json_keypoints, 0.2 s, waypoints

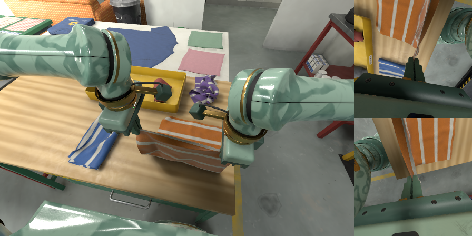R 311 -76 1052, 9 -1 -100, 100 -2 9, 2. L 325 156 1078, 9 0 -100, -100 1 -9, 2. Base. Head 10 52. Camera 127 13 1405, 61 11 -79, 17 -99 0
{"right": {"points": [300.0, -75.1, 1171.8, 299.9, -75.5, 1051.2, 322.1, -75.9, 1053.3]}, "left": {"points": [314.6, 155.8, 1197.8, 314.6, 155.7, 1077.3, 336.4, 155.4, 1079.3]}, "base": [0.0, 0.0, 0.000], "head": [0.173, 0.907]}

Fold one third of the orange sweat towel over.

{"right": {"points": [297.2, -75.7, 1154.9, 286.7, -77.1, 1035.0, 306.7, -77.5, 1034.9]}, "left": {"points": [308.4, 156.4, 1179.0, 298.6, 156.5, 1059.0, 318.6, 156.3, 1059.0]}}
